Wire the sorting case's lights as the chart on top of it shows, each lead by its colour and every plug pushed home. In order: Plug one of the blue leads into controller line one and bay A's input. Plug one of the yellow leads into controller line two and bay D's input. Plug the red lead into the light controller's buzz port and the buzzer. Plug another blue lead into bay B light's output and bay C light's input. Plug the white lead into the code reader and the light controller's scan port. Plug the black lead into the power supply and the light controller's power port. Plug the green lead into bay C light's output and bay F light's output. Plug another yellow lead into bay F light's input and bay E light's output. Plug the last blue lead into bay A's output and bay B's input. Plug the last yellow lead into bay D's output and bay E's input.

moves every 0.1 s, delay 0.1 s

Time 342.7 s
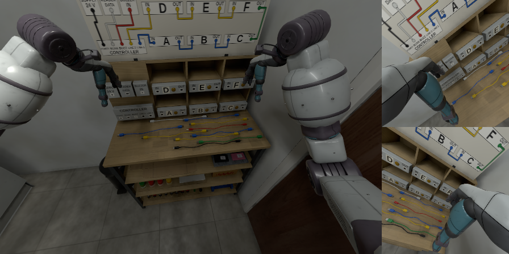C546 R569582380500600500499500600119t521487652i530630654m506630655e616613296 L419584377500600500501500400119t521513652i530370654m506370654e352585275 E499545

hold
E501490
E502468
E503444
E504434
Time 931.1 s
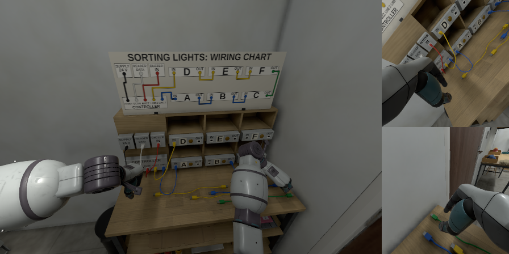C530 R618655368549584523543500410017t521532653i523584655m508555593e545653282 L444633344482598503485500401011t522464653i524420655m509445593e344575268 E500529

hold
hold
R500500500500501500500
R501500500e496498502
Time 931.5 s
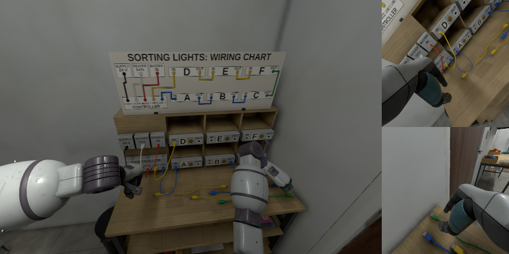C530 R618655368549584523542500409017t521532653i523584655m508555593e545653282 L444633344482598503485500401011t522464653i524420655m509445593e344575268 E500529

hold
hold
hold
R502502500500502499500t500501500
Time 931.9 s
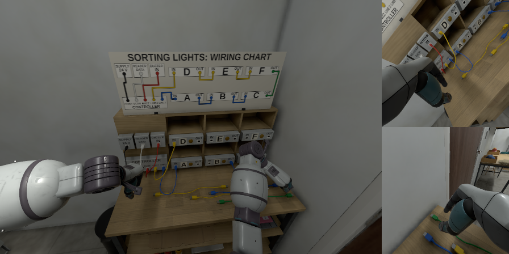C530 R618655368549584523542500409017t521532653i523584655m508555593e544653282 L444633344482598503485500401011t522464653i524420655m509445593e344575268 E500529

R505505500500504499500
R509508500501506499500
R513509500501508499500e501494509
R515509500500510498500
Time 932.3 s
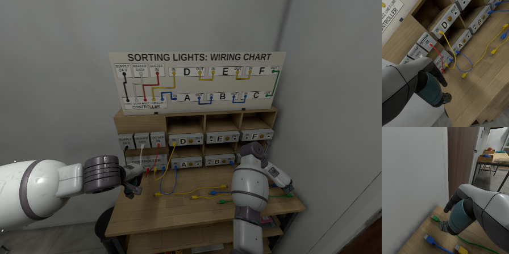C530 R622658368552583519534500406016t522532653i523584655m508555593e545651284 L444633344482598503485500401011t522464653i524420655m509445593e344575268 E500529

R515510500500511498500e502490513
R515511499501510498500
R514511500501509499500
R513513499500509499500
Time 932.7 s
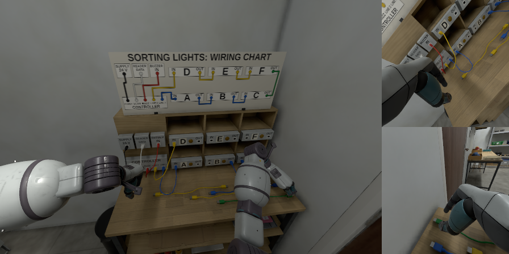C530 R628663367557582511520500402016t522533653i523584655m508555593e547648289 L444634344482598503485500401011t522464653i524420655m509445593e344575268 E500529

R511514500500508499500
R509515501501506499500
R508514501501505499500
R506511500500504500500
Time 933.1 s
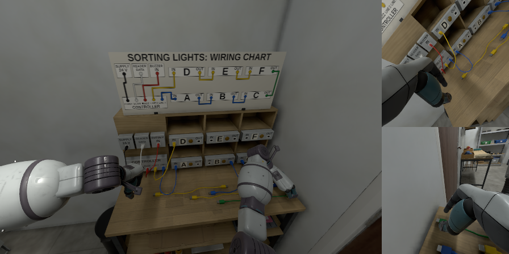C530 R633669367559581506510500400016t522533653i523584655m508555593e550646292 L444634344482598503485500401011t522464653i524420655m509445593e344575268 E500529

R504506500500503500500
R502503500
hold
hold
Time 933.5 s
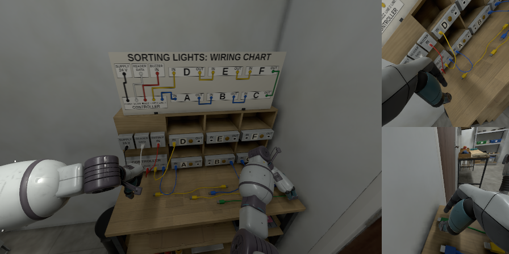C530 R634671367559581504507500400016t522533653i523584655m508555593e551645293 L444633344482598503485500401011t522464653i524420655m509445593e344575268 E500529

hold
R500502500
R500504500500499500500
R499506500
R499505501e503503497
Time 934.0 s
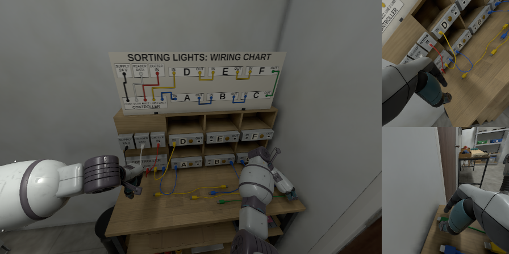C530 R634672367559581505508500400016t522533653i523584655m508555593e551645293 L444634344482598503485500401011t522464653i524420655m509445593e344575268 E500529

R499505501500499500500
R499505500
R498503500
R499502500
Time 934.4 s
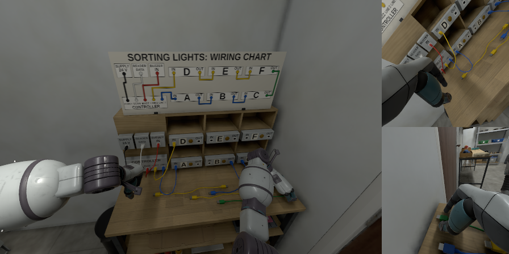C530 R633674367559581505509500400016t522533653i523584655m508555593e551646292 L444633344482598503485500401011t522464653i524420655m509445593e343575268 E500529

hold
R500502500e504501499
hold
R501502500
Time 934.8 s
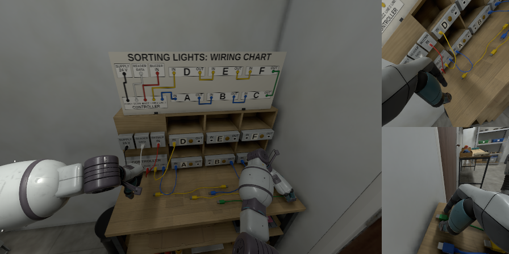C530 R633674368559581505509500400016t522533653i523584655m508555593e552647291 L444633344482598503485500401011t522464653i524420655m509445593e344575268 E500529

R500502500
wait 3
R500502500
R500503499t498500500
hold
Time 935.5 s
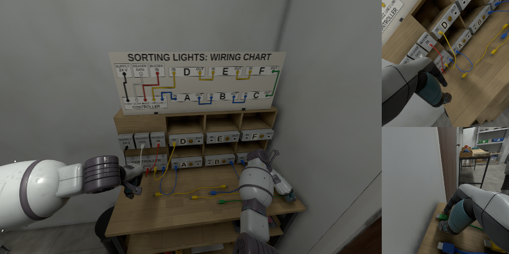C530 R633675368559581505509500400016t523533653i523584655m508555593e552647291 L444633344482598503485500401011t522464653i524420655m509445593e344575268 E500529

R501504499
hold
Rt497500499
hold
Rt496501499
Ri499500500
R501503500
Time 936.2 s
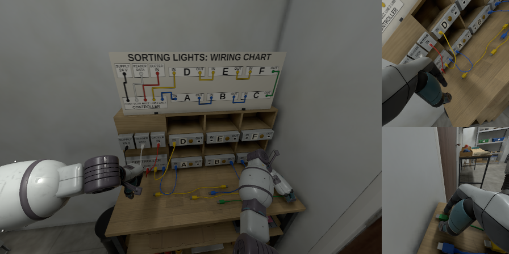C530 R633675368559580506509500400017t522532653i523584655m508555593e552647291 L444634344482598503485500401011t522464653i524420655m509445593e344575269 E500529

hold
R500503500t496502500
hold
R500503500
hold
Rt497502500i500497500
Rt499505500i501494500
Ri501494500
Rt499505500i501494500
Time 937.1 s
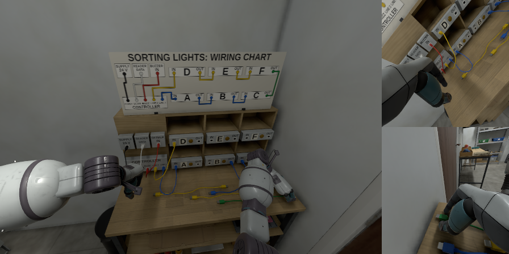C530 R633675368559580506509501400013t523534654i523580655m508555593e552647291 L444633344482598503485500401011t522464653i524420655m509445593e344575269 E500529

Rt499506500i501494500
Ri500494500
Rt498507499i500494500
Rt498507499i501494500
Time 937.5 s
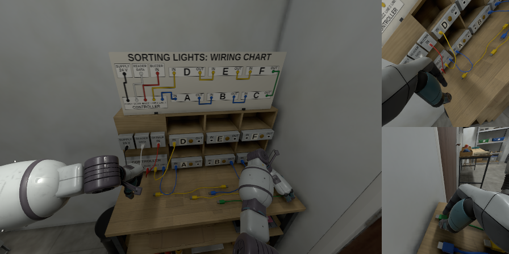C530 R633675368559580506509501400006t524538654i524573655m508555593e552647291 L444633344482598503485500401011t522464653i524420655m509445593e344575268 E500529

Rt498506498i501495498
Rt499516495i502486494m500500497
R501502499t500525491i504478490m500499496
Rt501528490i505475489m500500496
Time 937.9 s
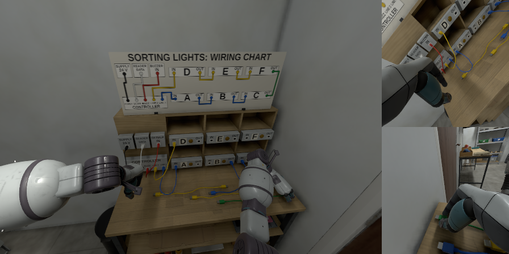C530 R633675368559580506509501400003t524539653i524570655m508555591e552647291 L444633344482598503485500401011t522464653i524420655m509445593e344575268 E500529

R500501500m500500496
R500501500t501526491m501500496
Rm501500496
Rt501523492i504478491m500500496
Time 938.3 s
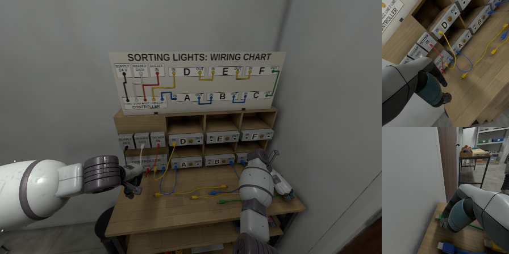C530 R633675368559581505509500400001t523540653i524570655m509554586e552647291 L444633344482598503485500401011t522464653i524420655m509445593e344575268 E500529

Rt501526491i504475490m500500496
Rm500500496
Ri500475489m500500496
Rt505524491m500501497
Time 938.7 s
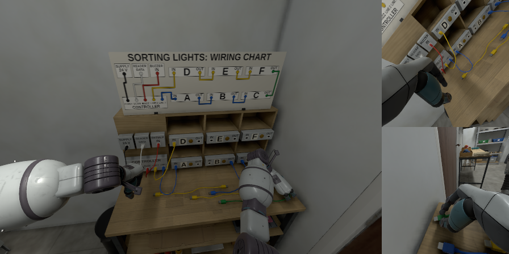C530 R633674368559581505509500400000t520549651i537560652m509555581e552646291 L444633344482598503485500401011t522464653i524420655m509445593e344575268 E500529

Rt506516494i494486493
Ri501481491
R499507500
Rt511516495
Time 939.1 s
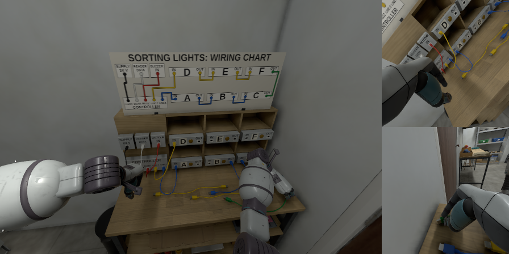C530 R634673368560580505509500400000t513551649i526565653m509556579e553646292 L444634345482598503485500401011t522464653i524420655m509445593e344575269 E500529

hold
hold
R499506500t505508498i501490496
R499505500t499500500i499500500
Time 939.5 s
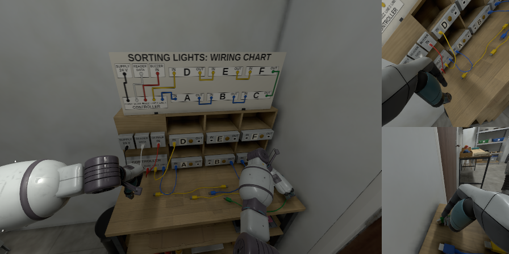C530 R634673368560580505509500400000t513551649i526564653m509556579e553647292 L444634345482598503485500401011t522464653i524420655m509445593e344575269 E500529

R499503500t500499500i500501500
R500502500
R500501500t502500500i500502500
R500499500500500501500i499503501
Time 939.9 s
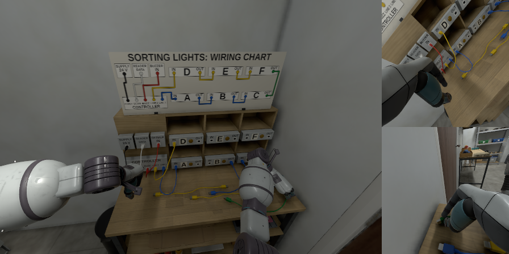C530 R633673367559580505509500400000t511548650i527565653m509556579e552646291 L444633344482598503485500401011t522464653i524420655m509445593e344575268 E500529

R499498500t502495500i498508500m500500501e495498502
R499496500t506487502i497516501m500499506
R498496500t507483503i496522501m500498509
R498495500t506486503i497515501m500499509
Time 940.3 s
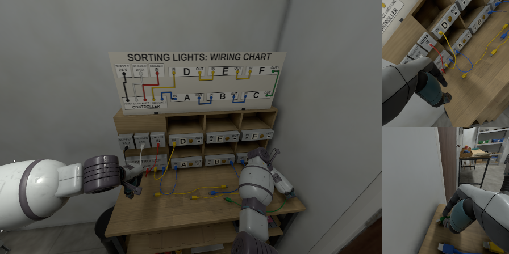C530 R633671367558581505509500400005t515540651i524577654m509555582e551646292 L444633344482598503485500401011t522464653i524420655m509445593e344575268 E500529

R498496500t504493501i499506500m500501505e495497502
R499496500m500501504
R498495500t501499500i500499500
R498496500m500500503
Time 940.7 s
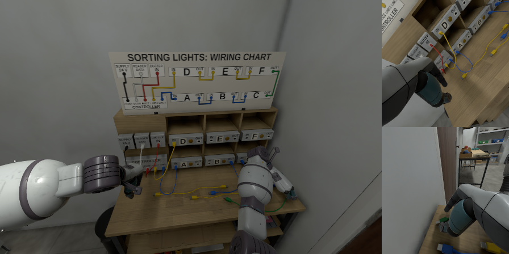C530 R632670368559581505509500400020t521530653i522587654m509555590e549645293 L444633345482598503485500401011t522464653i524420655m509445593e344575268 E500529

R498495500e494499502
R498495500
hold
hold
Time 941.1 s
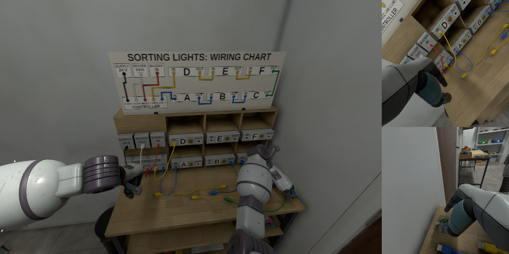C530 R631667367558581505509500400021t521529653i522587655m509555592e548645293 L444633344482598503485500401011t522464653i524420655m509445593e344575268 E500529

hold
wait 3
R500501499
hold
R500501500
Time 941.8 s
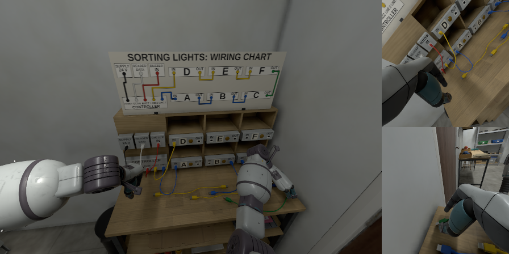C530 R631667367559581505509500400021t521529653i522587655m509555592e548645293 L444633344482598503485500401011t522464653i524420655m509445593e344575268 E500529

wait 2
R500500500t501503500i500497500
R499499500i500498500
R497496499t501510498i501490498m500500498
R495494499t500501500i500499500m500500501e492497501
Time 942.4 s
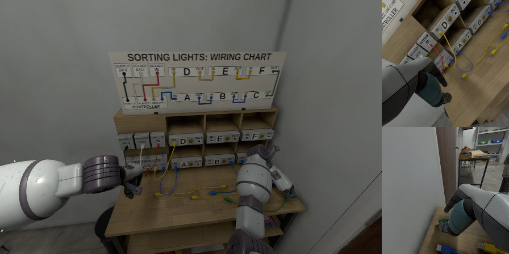C530 R631667367559581505509500400015t521534652i523583654m509555592e547645293 L444633344482598503485500401011t522464653i524420655m509445593e343575268 E500529

R494491499t501504499i501495499m499500500
R493489500t501510498i502489498m500500497e489496503
R492490499500499500500t500498501i500501501m500500501
R490490500500497500500i499506502
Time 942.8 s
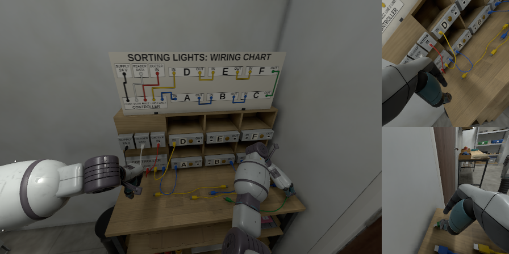C530 R628663367558581506509500400003t522541651i524575653m509554590e543644294 L444634344482598503485500401011t522464653i524420655m509445593e344575268 E500529

R490489499499495500500t499492502m500500502
R488492498499492501500
R486494498499489501500e496512484
R485494499499487501500e501515481 L500500500
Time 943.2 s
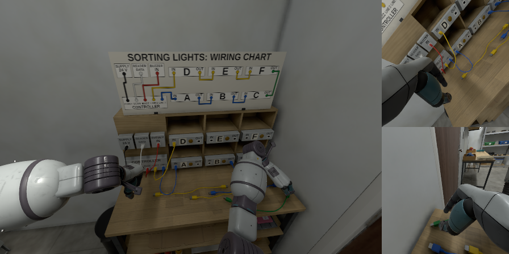C530 R622659367556582512521500402015t521533653i523583655m509555593e540647289 L444633344482598503485500401011t522464653i524420655m509445593e344575268 E500529

R485494499499487502500e504516480
R484494499499486502500e504516479
R483493499499485502500e506515479
R483494499499485502500e507514480
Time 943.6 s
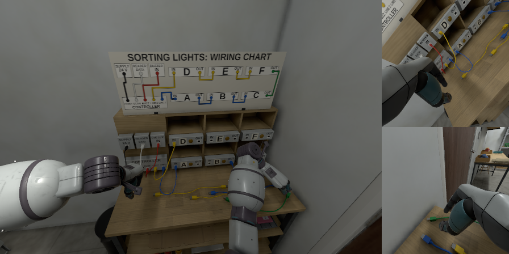C530 R615656367551583522541499409015t521533653i523583655m509555593e541653281 L444633344482598503485500401011t522464653i524420655m509445593e344575268 E500529

R484494499499485502500e508513481
R484495500499485502500e509512482
R484493501499485502500e510511483
R484494500499485502500e511510483
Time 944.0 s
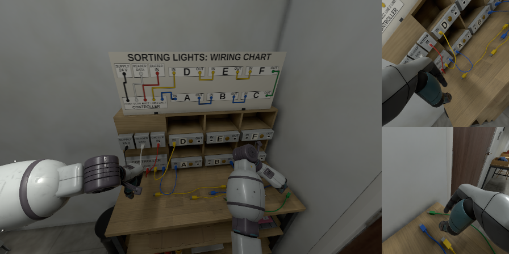C530 R608654367543585531560499420015t521533653i523583655m509555593e545658273 L444633344482598503485500401011t522464653i524420655m509445593e344575268 E500529

R484495499499485502500e513510484
R485495499500485502500e515509484
R485497497500485502500e516509482
R485498497500485501500
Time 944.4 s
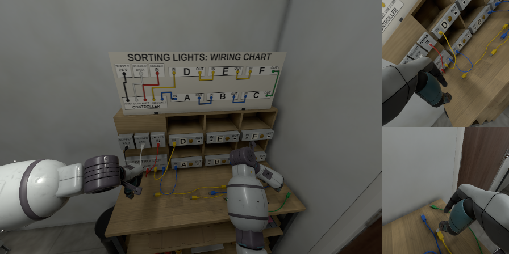C530 R601651367533586539576500435015t521533653i523583655m509555593e551663266 L444633344482598503485500401011t522464653i524420655m509445593e344575268 E500529

R486501496500485500500
R485502497500485500500e506509479
R486501497501485500500
R487501497501485500500
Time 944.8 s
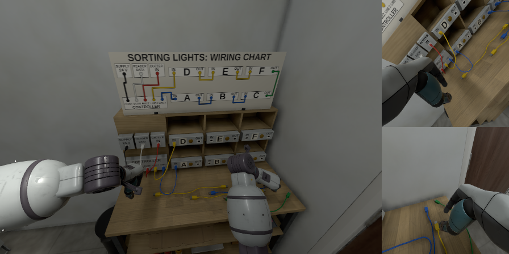C530 R594652366524586545588500453015t521533653i523583655m509555593e554666257 L444634345482598503485500401011t522464653i524420655m509445593e344575268 E500529

R487502497501485501500e508508480
R487502498501485501500e517506482
R486501498501485500500
R486500498501485500500e514505482
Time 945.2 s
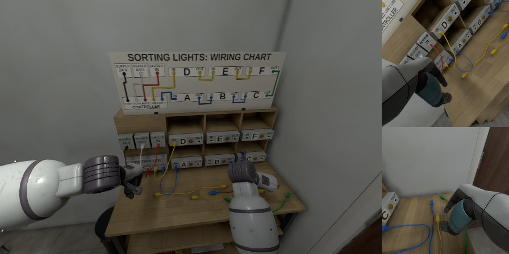C530 R588652366513586550597500474015t521533653i523583655m509555593e559669249 L444633344482598503485500401011t522464653i524420655m509445593e344575268 E500529

R485501498500485500500
R487502498500485500500
R487502498501484500500
R487502497501484501500e515503481
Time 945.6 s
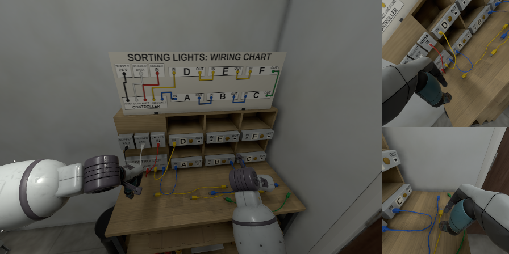C530 R581653365502586552600500496015t521533653i523583655m509555593e564671242 L444633344482598503485500401011t522464653i524420655m509445593e344575268 E500529

R487501498501485501500e527500485
R487501498501485500500e538497488
R487502498501485500500e542496488
R486503498501485501500
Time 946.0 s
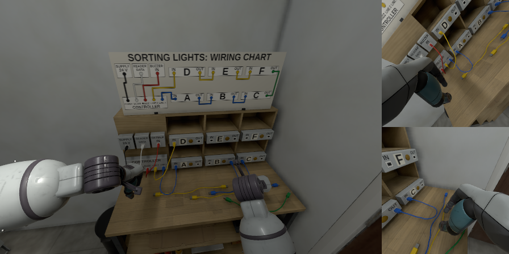C530 R575654364491585552598499518015t521533653i523583655m509555593e577670236 L444633344482598503485500401011t522464653i524420655m509445593e344575268 E500529

R487503499501484501500e523497487
R488504498500484501500
R489507498500485501500
R490508499501485501500
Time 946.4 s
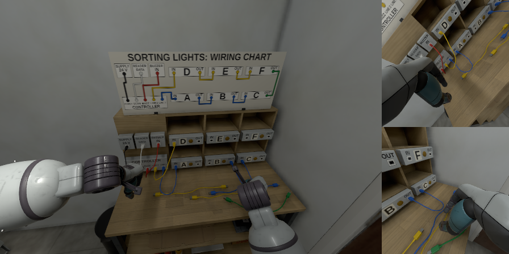C530 R569656363479585549592500539015t521533653i523583655m509555593e586669231 L444633344482598503485500401011t522464653i524420655m509445593e344575268 E500529

R491507499501485501500
R491507498501485501500e524494487
R491506499501485501500
R491507499501484502500
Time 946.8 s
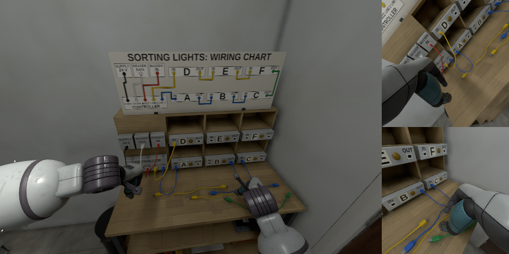C530 R564658363469584544581500558015t521533653i523583655m509555593e594667226 L444633344482598503485500401011t522464653i524420655m509445593e344575268 E500529

R491507499501485502500
R492507499501486501500
R492505500501487501500
R493505500501488501500
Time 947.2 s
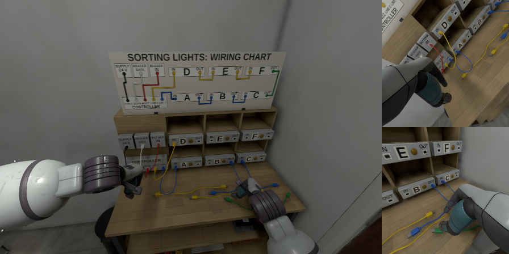C530 R560661362459583537567500574015t521533653i523583655m509555593e603664223 L444633344482598503485500401011t522464653i524420655m509445593e344575268 E500529

R493506499500490501500
R493507499500493501500
R492507500500495501500
R492507500501497500500
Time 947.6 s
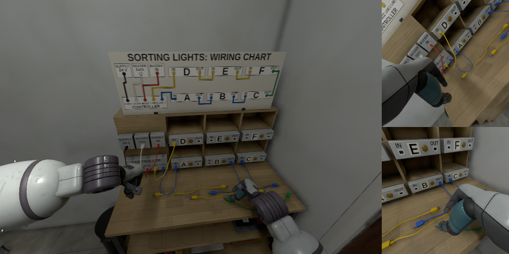C530 R556664361454583532558500581015t521533653i523583655m509555593e606662222 L444633344482598503485500401011t522464653i524420655m509445593e343575268 E500529

R493506499
R494505499500499500500
R496503500
R497502500
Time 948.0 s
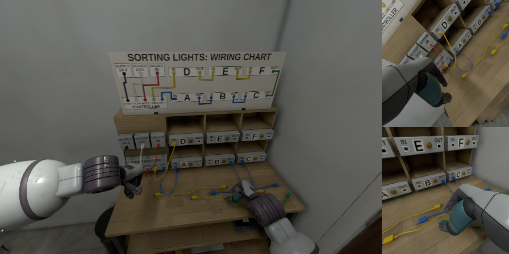C530 R553666361454583532557500582015t521533653i523583655m509555593e605663222 L444633344482598503485500401011t522464653i524420655m509445593e344575268 E500529

hold
hold
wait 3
R500499501
Re503498501
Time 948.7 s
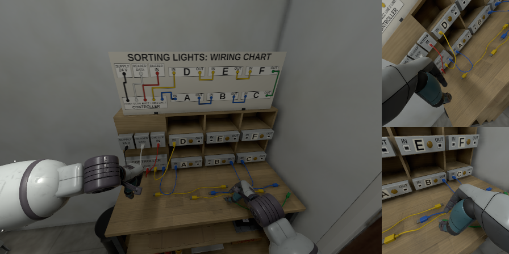C530 R553666361454583532557500582015t521533653i523583655m509555593e605663222 L444633344482598503485500401011t522464653i524420655m509445593e344575268 E500529

hold
hold
hold
R501502500499499500500
